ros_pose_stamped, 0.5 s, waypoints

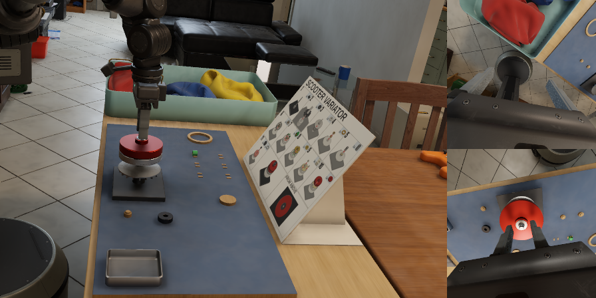R 286 -563 159, 0 0 -100, 31 95 0, 36. L 386 -28 324, 0 0 -100, 0 -100 0, 110. Base. Camera -190 -1580 623, 52 75 -40, 85 -52 13
right_pose: {position: {x: 0.2858, y: -0.5630, z: 0.1592}, orientation: {x: -0.158, y: -0.987, z: 0.000, w: 0.000}}
right_gripper: {position: 0.0358}
left_pose: {position: {x: 0.3858, y: -0.0284, z: 0.3244}, orientation: {x: -1.000, y: 0.000, z: 0.001, w: 0.001}}
left_gripper: {position: 0.1100}
base: {forward: 0.0000, left: 0.0000, turn_left: 0.000}

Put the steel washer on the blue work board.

right_pose: {position: {x: 0.2868, y: -0.5639, z: 0.1532}, orientation: {x: -0.158, y: -0.988, z: 0.001, w: 0.000}}
right_gripper: {position: 0.0278}
left_pose: {position: {x: 0.3857, y: -0.0282, z: 0.3244}, orientation: {x: -1.000, y: 0.000, z: 0.001, w: 0.001}}
